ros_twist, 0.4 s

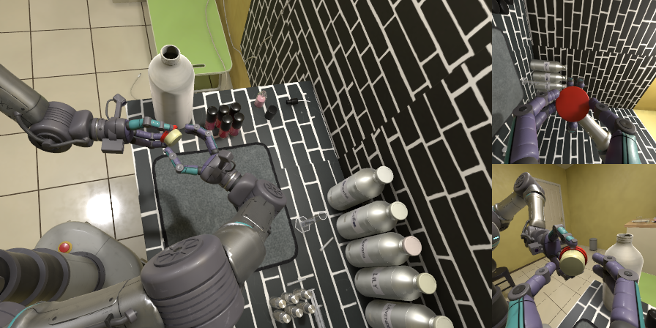R 367 -189 1051, 9 100 0, 100 -9 0, 40, tips 0 -26 96, 8 25 97, -8 26 97. L 367 -163 1049, 54 -84 0, 0 0 100, 31, tips 0 21 96, 8 -21 97, -8 -20 96. Camera 192 -315 1545, 38 3 -92, 51 -84 19

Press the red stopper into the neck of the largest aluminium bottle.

right_twist: {linear: {x: -0.004, y: -0.126, z: -0.014}, angular: {x: -0.05, y: 0.07, z: -0.17}}
right_gripper: {position: 0.050}
right_thumb: {thumb_x: 0.000, thumb_y: -0.005, thumb_z: 0.000}
right_index: {index_x: 0.000, index_y: 0.003, index_z: 0.000}
right_middle: {middle_x: 0.000, middle_y: 0.005, middle_z: 0.000}
left_twist: {linear: {x: 0.011, y: 0.037, z: 0.002}, angular: {x: 0.14, y: -0.05, z: 0.00}}
left_gripper: {position: 0.016}
left_thumb: {thumb_x: 0.000, thumb_y: 0.000, thumb_z: 0.000}
left_index: {index_x: 0.000, index_y: 0.000, index_z: 0.000}
left_middle: {middle_x: 0.000, middle_y: 0.000, middle_z: 0.000}
